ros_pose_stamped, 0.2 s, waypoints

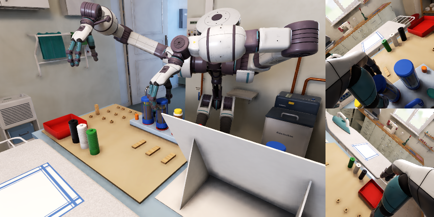R 663 -543 328, 0 0 -100, 100 0 0, 119, tips 21 -13 152, 30 130 154, 6 130 154. L 682 -136 164, 0 2 -100, -94 35 0, 64, tips 21 -16 153, 30 -100 155, 5 -101 155. Base. Camera 1444 192 479, -85 -36 -38, -38 92 -2
right_pose: {position: {x: 0.6633, y: -0.5427, z: 0.3280}, orientation: {x: -0.707, y: -0.707, z: -0.001, w: 0.000}}
right_gripper: {position: 0.1190}
right_thumb: {thumb_x: 0.0213, thumb_y: -0.0135, thumb_z: 0.1519}
right_index: {index_x: 0.0300, index_y: 0.1296, index_z: 0.1536}
right_middle: {middle_x: 0.0057, middle_y: 0.1302, middle_z: 0.1545}
left_pose: {position: {x: 0.6823, y: -0.1364, z: 0.1638}, orientation: {x: -0.568, y: 0.823, z: 0.006, w: 0.006}}
left_gripper: {position: 0.0643}
left_thumb: {thumb_x: 0.0214, thumb_y: -0.0156, thumb_z: 0.1533}
left_index: {index_x: 0.0301, index_y: -0.1001, index_z: 0.1549}
left_middle: {middle_x: 0.0052, middle_y: -0.1005, middle_z: 0.1548}
base: {forward: 0.0000, left: 0.0000, turn_left: 0.000}

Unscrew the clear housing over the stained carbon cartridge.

right_pose: {position: {x: 0.6644, y: -0.5423, z: 0.3282}, orientation: {x: -0.707, y: -0.707, z: 0.000, w: 0.000}}
right_thumb: {thumb_x: 0.0213, thumb_y: -0.0134, thumb_z: 0.1520}
right_index: {index_x: 0.0300, index_y: 0.1295, index_z: 0.1536}
left_pose: {position: {x: 0.6836, y: -0.1354, z: 0.1637}, orientation: {x: -0.409, y: 0.913, z: -0.002, w: -0.001}}
left_gripper: {position: 0.0640}
left_thumb: {thumb_x: 0.0217, thumb_y: -0.0153, thumb_z: 0.1534}
left_index: {index_x: 0.0301, index_y: -0.0999, index_z: 0.1549}
left_middle: {middle_x: 0.0053, middle_y: -0.1012, middle_z: 0.1547}
